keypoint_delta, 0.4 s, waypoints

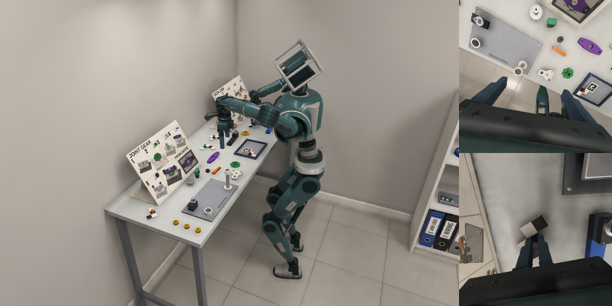R 147 1069 2144, 0 100 0, 96 0 -27, 12. L -44 831 1474, 0 100 0, 21 0 98, 110. Base. Camera 1096, -1 52 85, 100 3 0

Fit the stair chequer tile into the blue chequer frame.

R500419501510500496488501502 L500500500
